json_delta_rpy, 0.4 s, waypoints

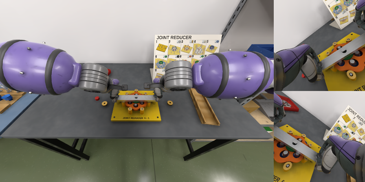R 489 -96 73, -1 1 -100, 100 0 -1, 9, tips 17 29 107, 18 62 109, 6 45 63, -10 43 55. L 491 103 66, 0 0 -100, -100 0 0, 9, tips 17 -29 107, 18 -63 108, 6 -44 67, -10 -41 60. Base. Head 0 45. Camera 182 0 417, 71 0 -71, 0 -100 0

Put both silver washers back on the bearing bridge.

{"right": {"position": {"x": 0.0, "y": 0.0, "z": -2.0}, "grip": 0.00, "thumb": {"thumb_x": 0.1, "thumb_y": 4.2, "thumb_z": -2.3}, "index": {"index_x": 1.1, "index_y": -6.3, "index_z": -2.8}, "middle": {"middle_x": 0.0, "middle_y": 0.1, "middle_z": 0.0}, "ring": {"ring_x": 0.0, "ring_y": 0.1, "ring_z": 0.0}}, "left": {"position": {"x": -1.0, "y": 0.0, "z": -1.0}, "grip": 0.06, "thumb": {"thumb_x": 0.0, "thumb_y": -1.2, "thumb_z": -1.8}, "index": {"index_x": 0.6, "index_y": 3.0, "index_z": -1.7}, "middle": {"middle_x": 0.0, "middle_y": 0.0, "middle_z": 0.8}, "ring": {"ring_x": 0.0, "ring_y": 0.0, "ring_z": 0.8}}, "head": {"pan": 0.1, "tilt": -0.1}}
